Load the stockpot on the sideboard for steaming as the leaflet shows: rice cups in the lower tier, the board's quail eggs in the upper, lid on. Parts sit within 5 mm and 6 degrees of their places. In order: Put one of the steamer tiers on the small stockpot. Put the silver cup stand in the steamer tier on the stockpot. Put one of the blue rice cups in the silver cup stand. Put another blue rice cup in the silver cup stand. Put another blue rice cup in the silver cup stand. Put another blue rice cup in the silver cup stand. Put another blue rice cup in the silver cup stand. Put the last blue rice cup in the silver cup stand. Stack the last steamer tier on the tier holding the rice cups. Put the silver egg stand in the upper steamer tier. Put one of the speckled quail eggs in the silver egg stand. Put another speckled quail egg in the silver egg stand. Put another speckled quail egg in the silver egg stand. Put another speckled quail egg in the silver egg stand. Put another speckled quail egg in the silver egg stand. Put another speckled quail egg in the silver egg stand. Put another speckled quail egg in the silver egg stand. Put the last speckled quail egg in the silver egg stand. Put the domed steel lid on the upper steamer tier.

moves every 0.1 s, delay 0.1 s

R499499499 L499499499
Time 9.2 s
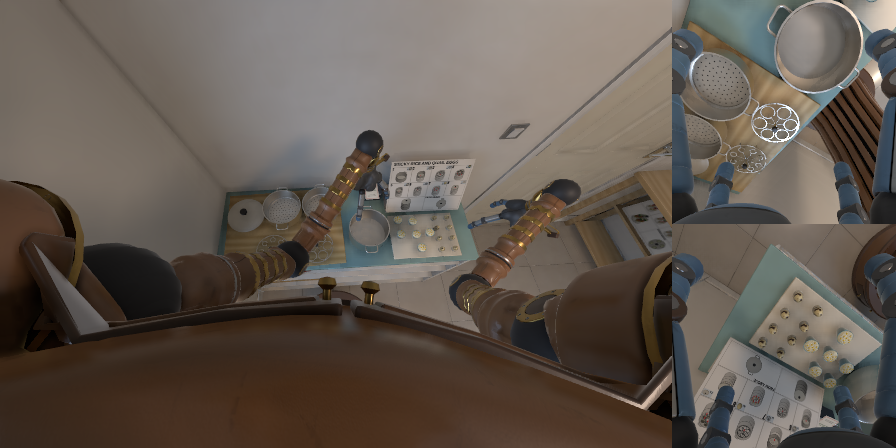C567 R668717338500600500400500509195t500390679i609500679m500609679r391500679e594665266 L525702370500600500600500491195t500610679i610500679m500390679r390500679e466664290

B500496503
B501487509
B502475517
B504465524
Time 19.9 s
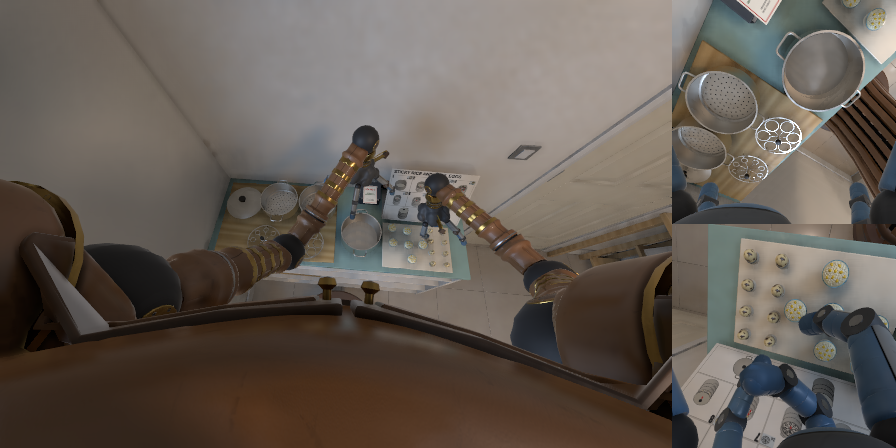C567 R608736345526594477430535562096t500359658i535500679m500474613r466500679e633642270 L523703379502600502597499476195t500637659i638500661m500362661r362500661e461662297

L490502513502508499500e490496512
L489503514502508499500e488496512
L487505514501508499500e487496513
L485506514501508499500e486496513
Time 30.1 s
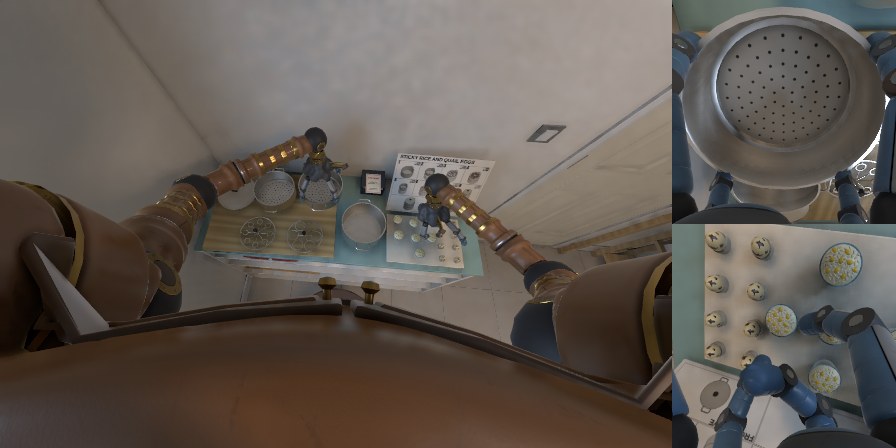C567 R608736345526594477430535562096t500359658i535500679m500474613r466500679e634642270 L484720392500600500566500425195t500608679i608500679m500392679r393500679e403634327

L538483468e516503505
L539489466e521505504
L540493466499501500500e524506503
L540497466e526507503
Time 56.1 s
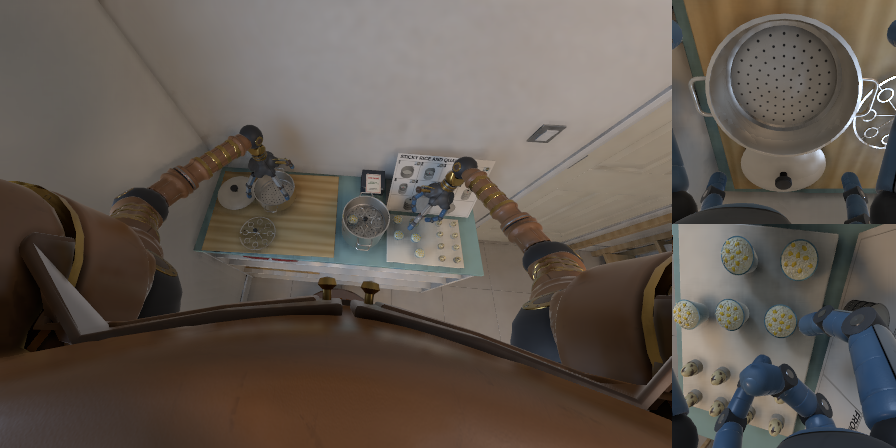C567 R600738364473594478562534570096t500359658i535500679m500474613r466500679e633638281 L423727402500600499567500426195t500624669i623500670m500376670r376500670e376628313

R492524491
R491526491
R492521492
R495513494
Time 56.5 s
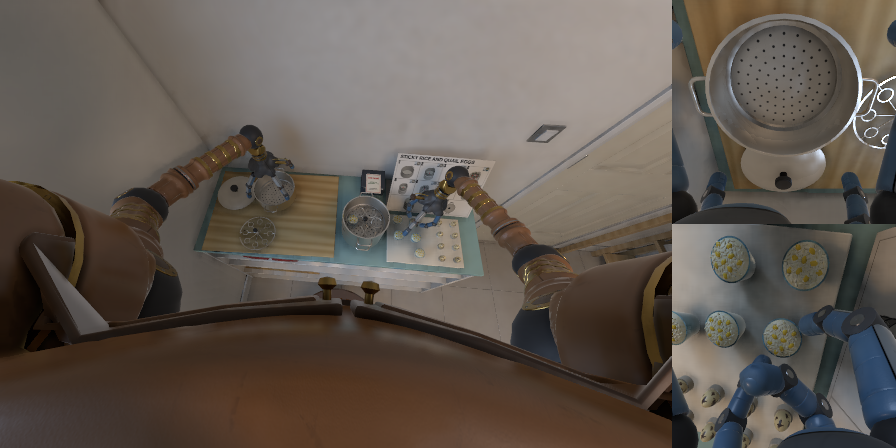C567 R596749361473594478562535570096t500359658i535500679m500474613r466500679e628642280 L423727402500600499567500426195t500624669i623500670m500376670r376500670e376628313

R499505496
R500501498
hold
hold
Ri495500500r505500500
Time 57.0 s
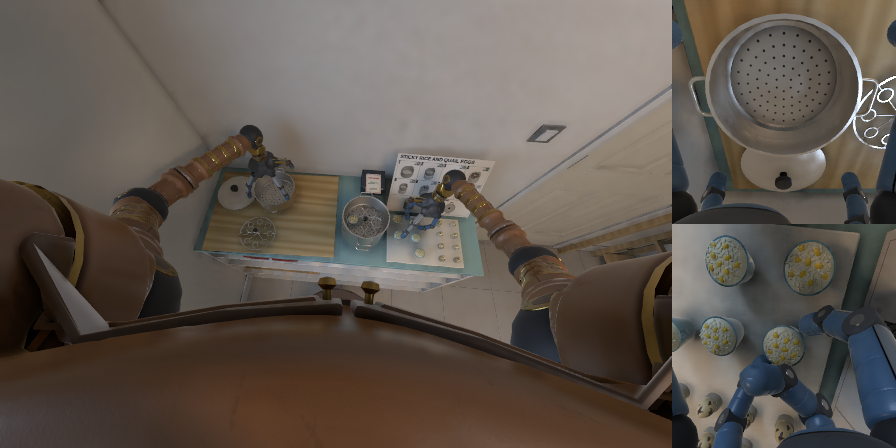C567 R596751360473594478562534570096t500359658i535500679m500474613r466500679e628643280 L423727402500600499567500426195t500624669i623500670m500376670r376500670e376628313

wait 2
Ri496500500r504500500
Ri494500499r506499499
Ri492500499r508499499
Ri491500497r509499498
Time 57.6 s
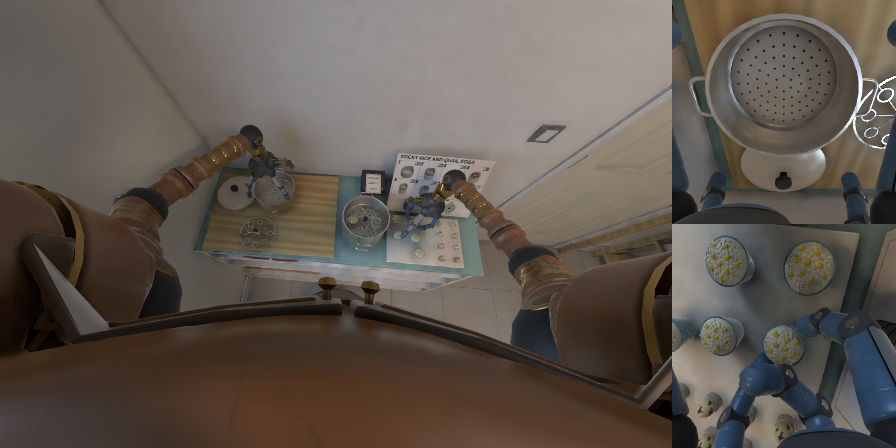C567 R596750361473594478562534570096t500359658i532500680m500474613r469500680e628643280 L423727402500600499567500426195t500624669i623500670m500376670r376500670e376628313

Ri490500496r510500496
Ri489500495r510501495
hold
hold
R500496498e502496505
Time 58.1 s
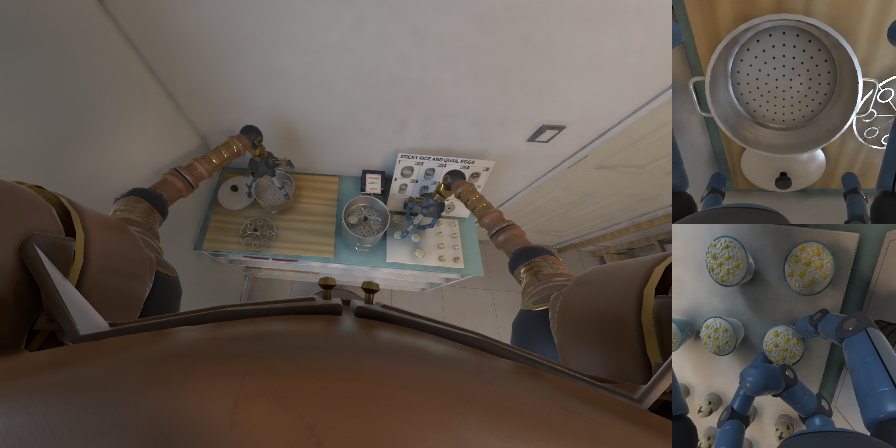C567 R596750361473594478562534570096t500359658i531500680m500474613r469499680e628643280 L423727402500600499567500426195t500624669i623500670m500376670r376500670e376628313

R500492498
R500484499
R499475499
R497462499500499500500
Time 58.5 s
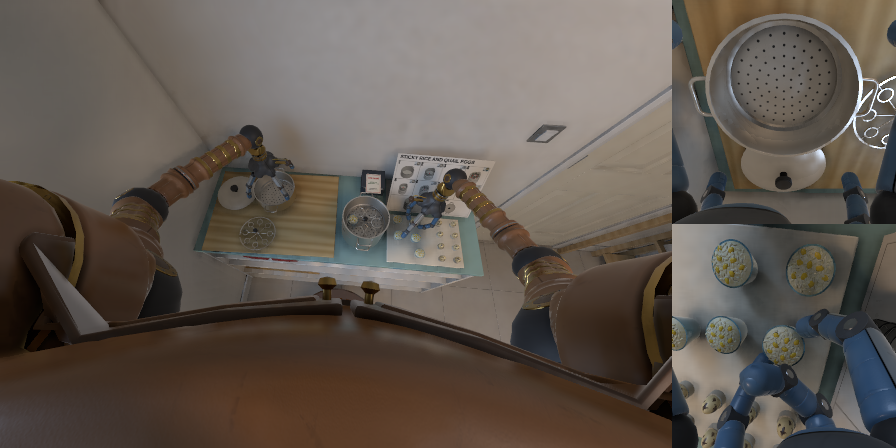C567 R596746360473594478562534570096t500359658i530500680m500474613r469500680e631641278 L423728402500600499567500426195t500624669i623500670m500376670r376500670e376628313

R493453497e515488497
R488450496500499500500e515487499
R483451495499498500500e511489501
R476455493499497501500e506492504
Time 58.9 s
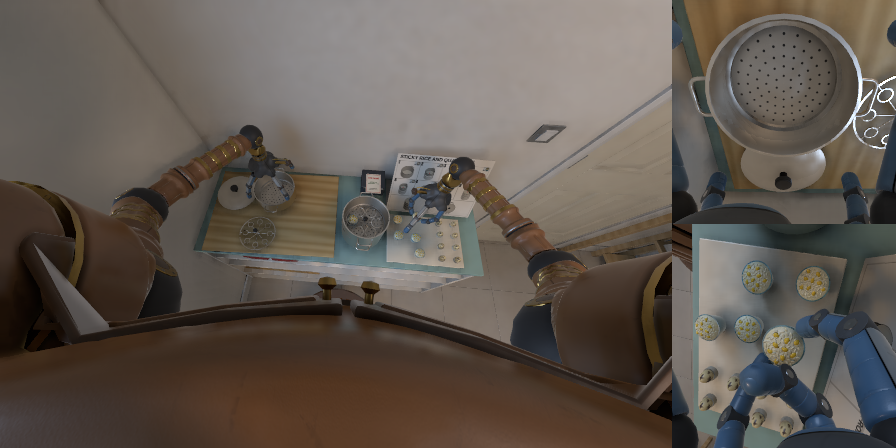C567 R592726359474594479562533572096t500359658i530500680m500474613r469500680e637637275 L423727402500600499567500426195t500624669i623500670m500376670r376500670e376628313

R468459491499496501500e502494506
R461467489499495500500e498498509
R456474488499495500500e494501512
R452483487499495501500e490504514
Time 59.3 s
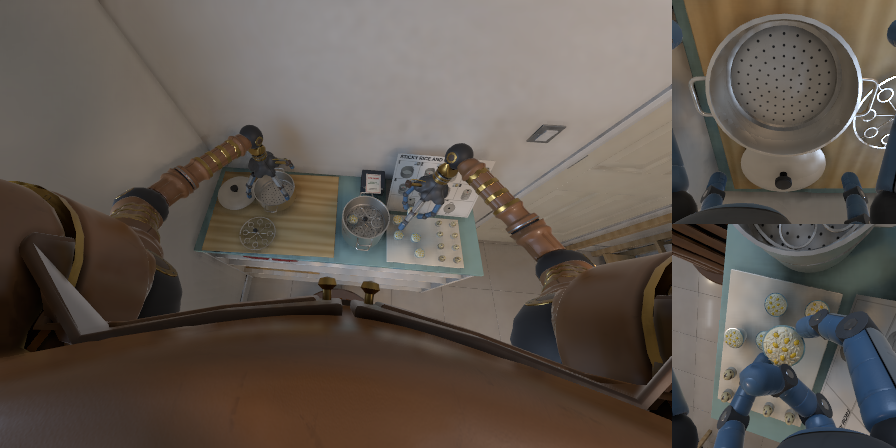C567 R578710356476594477557533575096t500359658i530500680m500474613r469500680e637636277 L423727402500600499567500426195t500624669i623500670m500376670r376500670e376628313

R450490487500494501500e486505516
R449495486500494500500e483507517
R449498486500494500500e481508517
R450500486500494501500e479509518
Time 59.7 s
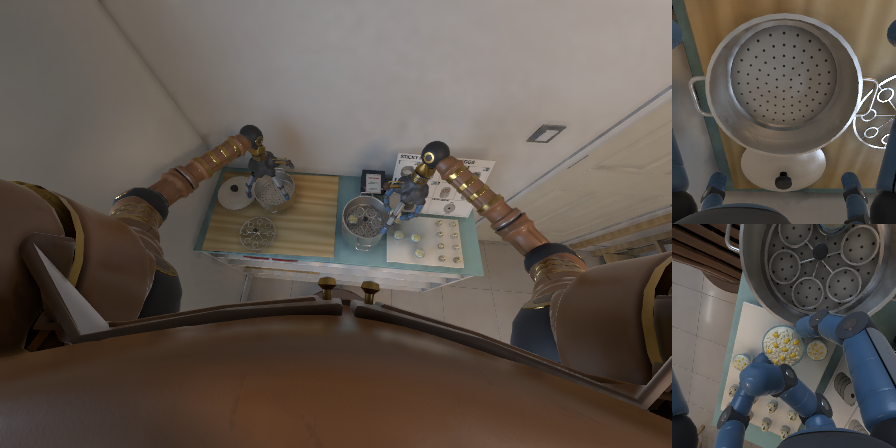C567 R556706350478594475551533580096t500359658i530500680m500474613r469500680e631639283 L423727402500600499567500426195t500624669i623500670m500376670r376500670e376628313

R450500486500495501500e478508518
R450501486500495501500e476508519
R454503487500495500500e476508518
R465505489501496500500e480507514
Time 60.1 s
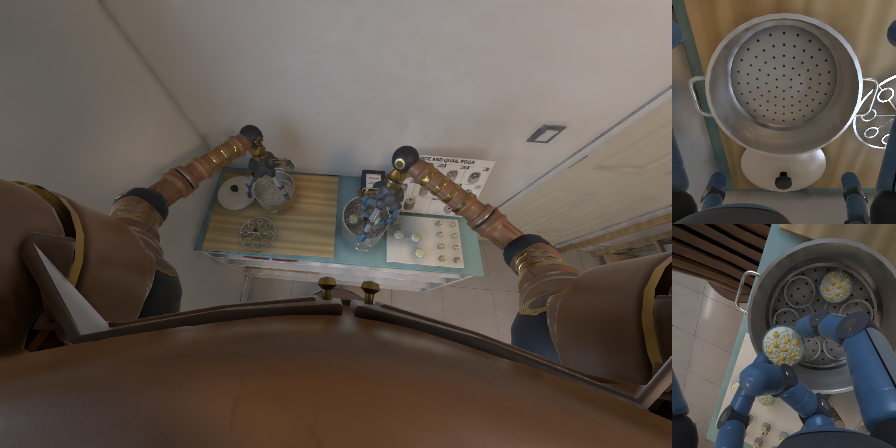C567 R534707344480594473544533584096t500359658i530500680m500474613r469500680e621642290 L423728402500600499567500426195t500624669i623500670m500376670r376500670e376628313

R477506492501497501500
R490504496
R498501498
hold
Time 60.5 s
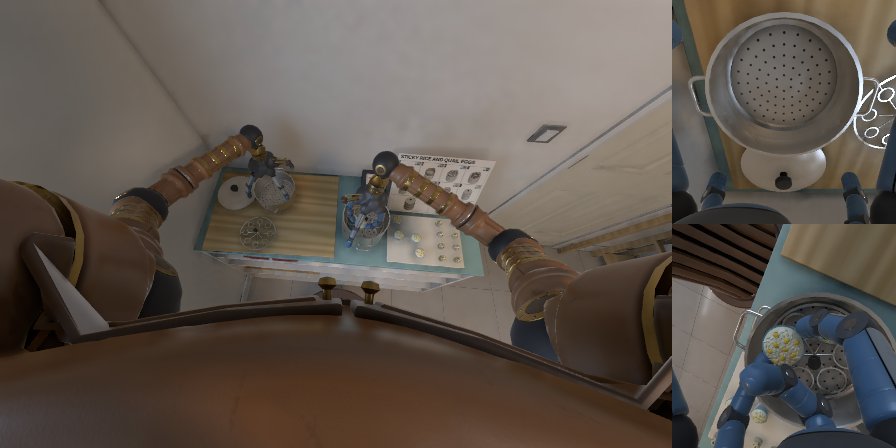C567 R526709342481594473541533585096t500359658i530500680m500474613r469500680e618644292 L423727402500600499567499426195t500624669i623500670m500376670r376500670e377628313

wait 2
R501499499
hold
R502499499
hold
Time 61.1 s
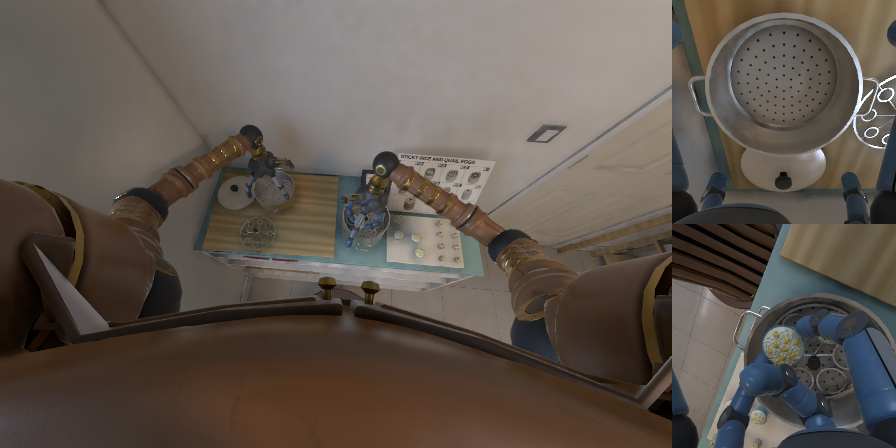C567 R525709342481594473541533585096t500359658i530500680m500474613r469500680e618644292 L423727402500600499567499426195t500624669i623500670m500376670r376500670e377628313

hold
hold
R501509499
R501521499
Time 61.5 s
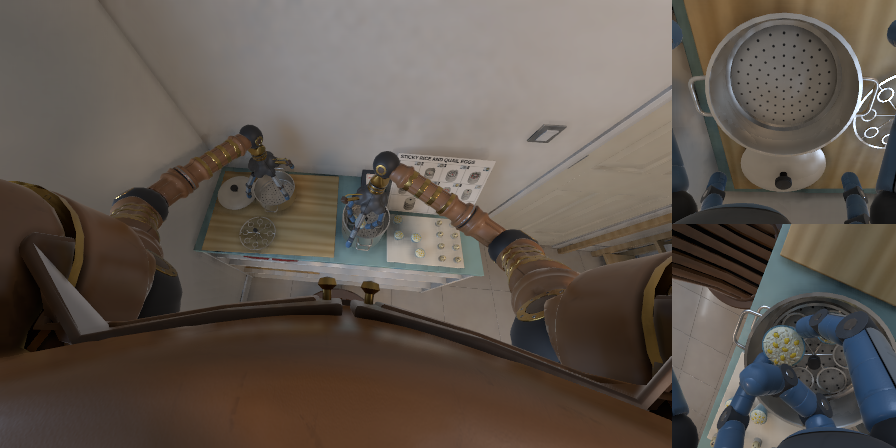C567 R526710342481594473541533585096t500359658i530500680m500474613r469500680e618644291 L423727402500600499567500426195t500624669i623500670m500376670r376500670e376628313

R501531499
R500536499e492506499
R501531499e493504500
R501521500
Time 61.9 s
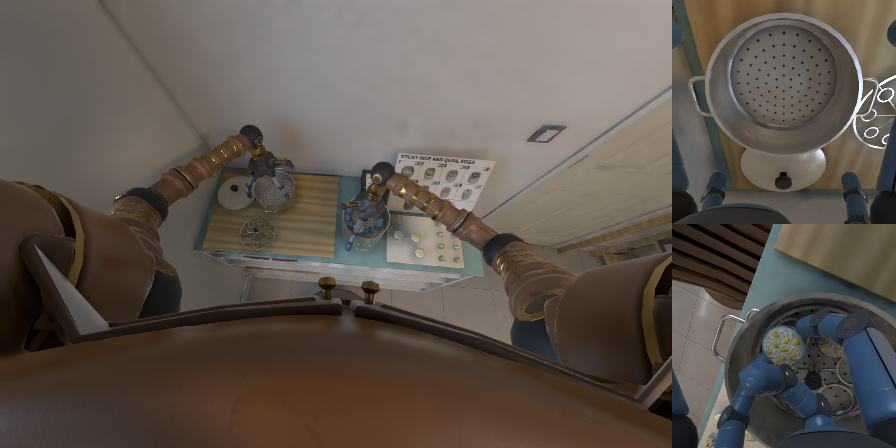C567 R526725342481594473541533585096t500359658i530500680m500474613r469500680e615647290 L423727402500600499567500426195t500624669i623500670m500376670r376500670e376628313

R501513499
R501509499
R501505499
R501501499
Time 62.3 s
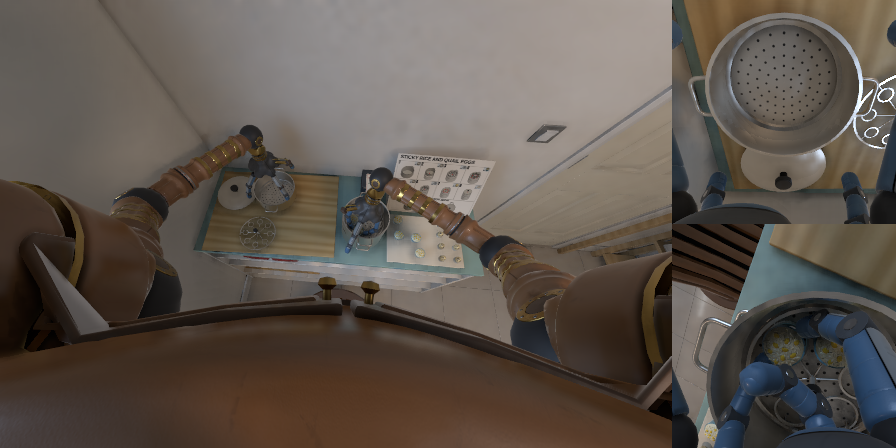C567 R526729342481594473541533585096t500359658i530500680m500474613r469500680e614648289 L423727402500600499567500426195t500624669i623500670m500376670r376500670e377628313

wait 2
Ri503500500r497500500
Ri506500500r494500500
Ri507500500r493500500
hold
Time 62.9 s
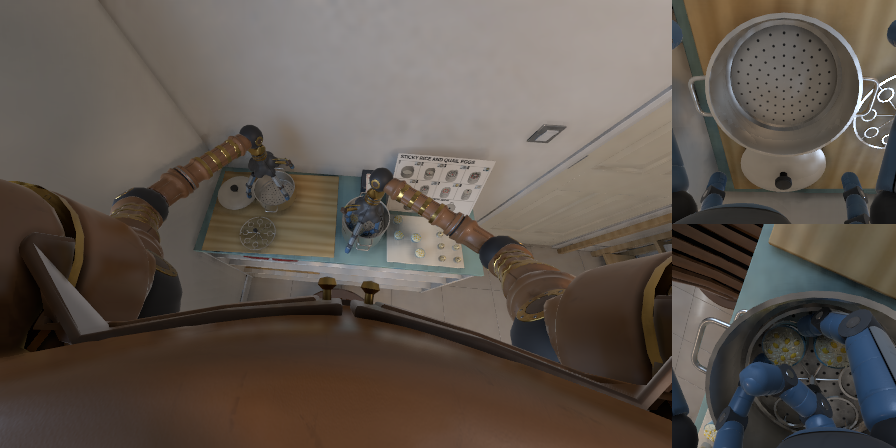C567 R526729342481594473541533585096t500359658i535500680m500474613r465500679e614648289 L423728402500600499567499426195t500624669i623500670m500376670r376500670e377628313

Ri501500500r499500500
Ri498500500r503500500
Rr504501500
Rr503500500
Ri499500499r500500499
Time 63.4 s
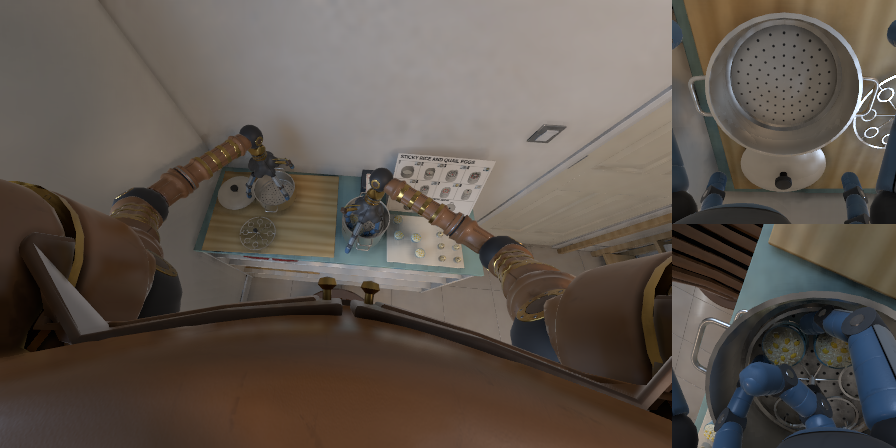C567 R526729342481594473541533585096t500359658i535500680m500474613r466500679e614648289 L423727402500600499567500426195t500624669i623500670m500376670r376500670e377628313

hold
hold
R501489499r499500500
R502476499500499500500
R506464498500498500500
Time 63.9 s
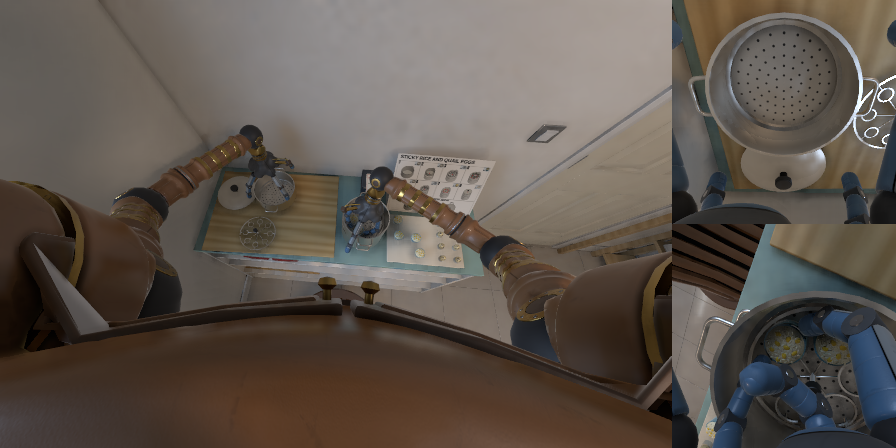C567 R526724342481594473540532586096t500359658i534500679m500474613r465500679e615647289 L423728402500600499567499426195t500624669i623500670m500376670r376500670e377628313

R513460496500496500500e515485508
R528468493499491500500
R542481490499486500500
R548492489499483500500
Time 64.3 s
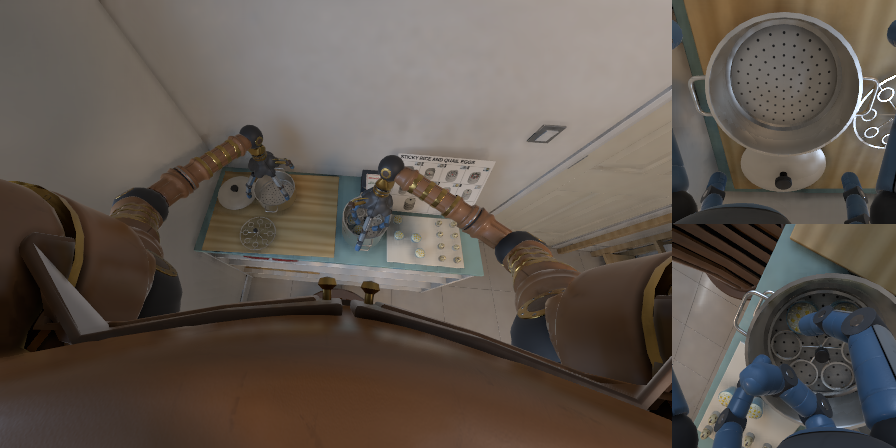C567 R537711340485595472529532590096t500359658i534500679m500474613r465500679e625641289 L423728402500600499567499426195t500624669i623500670m500376670r376500670e377628313

R550498488499482500500
R551501489498483500500e527479494
R551503489498483500500e526478494
R550505488499483499500e524479493
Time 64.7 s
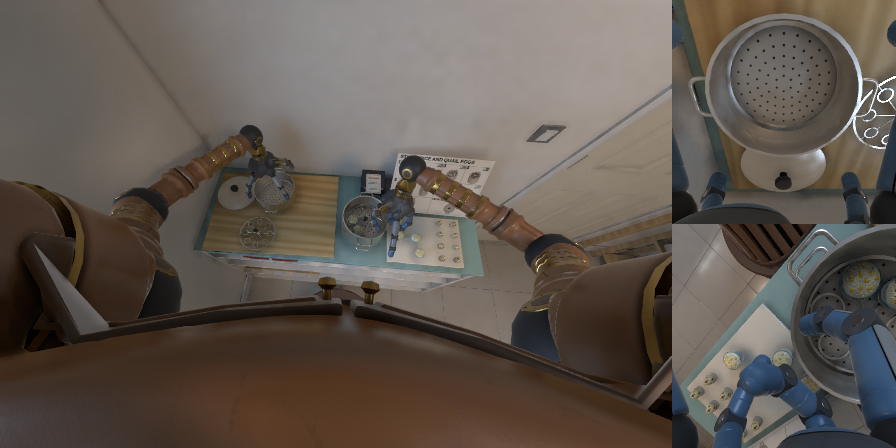C567 R559711336492594468504533594096t500359658i534500679m500474613r465500679e637632284 L423727402500600499567500426195t500624669i623500670m500376670r376500670e376628313

R549506488499483499500
R549509489499483500500
R548513489499483500500
R545520489499485499500
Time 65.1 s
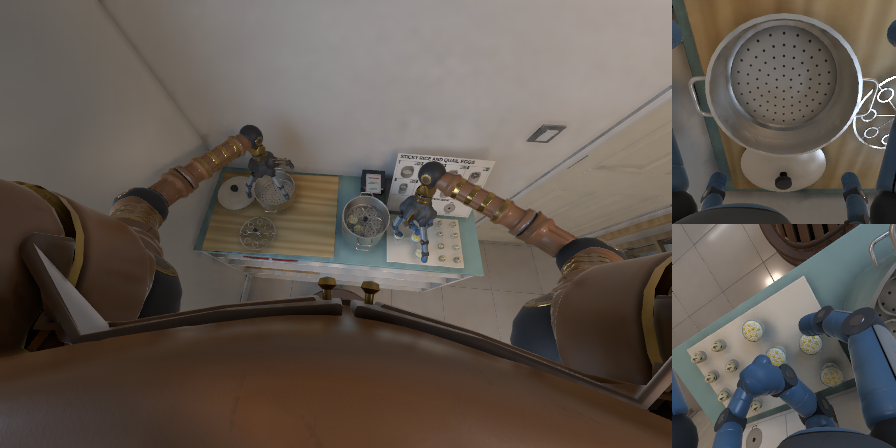C567 R580716331501594466480533592096t500359658i534500679m500474613r465500679e647624278 L423727402500600499567500426195t500624669i623500670m500376670r376500670e376628313

R540526490500486499500
R531534492500489499500e503497498
R522539495500493499500
R511533497500496499500
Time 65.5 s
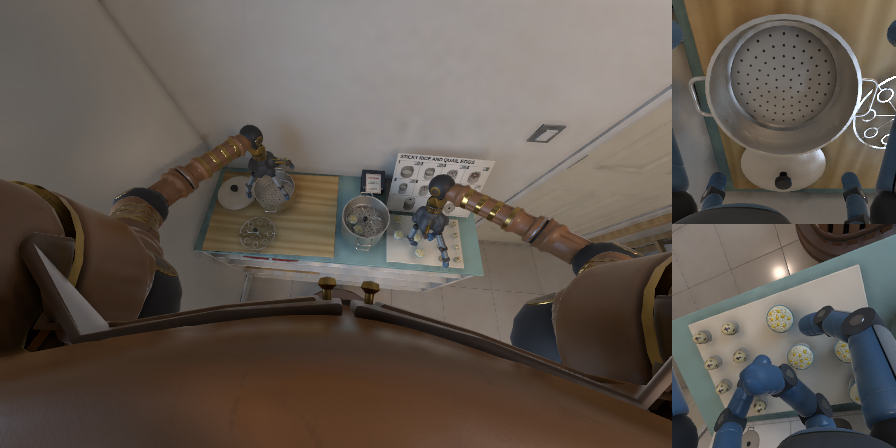C567 R594730328507594466465534587096t500359658i534500679m500474613r465500679e648623276 L423727402500600499567500426195t500624669i623500670m500376670r376500670e376628313

R503523498
R500512498
hold
hold
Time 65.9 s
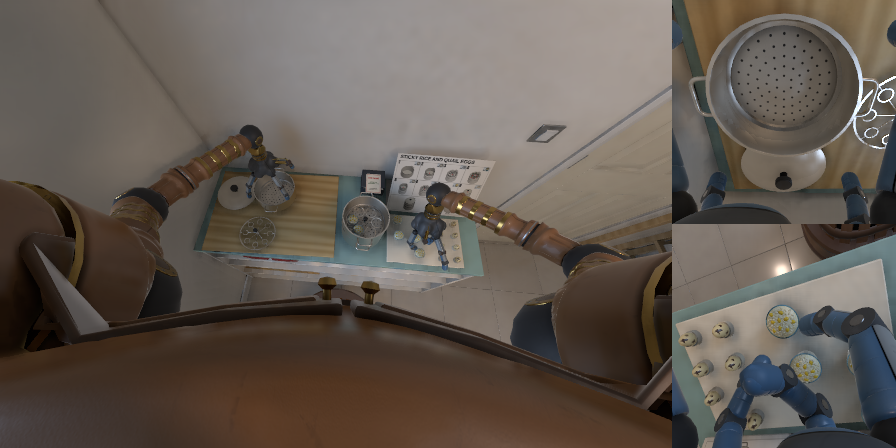C567 R596737328508594466464534587096t500359658i534500679m500474613r465500679e647626276 L423727402500600499567500426195t500624669i623500670m500376670r376500670e376628313

hold
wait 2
R499499500
hold
R499500499
